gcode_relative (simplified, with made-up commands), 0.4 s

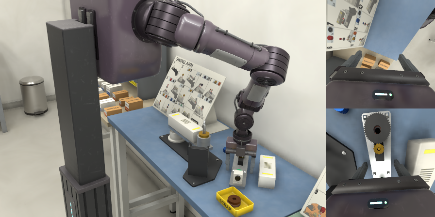R 429 -196 13, 0 0 -100, 63 -77 0, 78. L 418 447 207, -1 0 -100, -97 -24 1, 110. Base. Camera -475 -977 772, 53 75 -40, 82 -58 -1

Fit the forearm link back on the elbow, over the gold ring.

T1 G91 G1 X-0.2 Y-0.2 Z0.0 A0.4 B-0.1 C0.0 S29.6
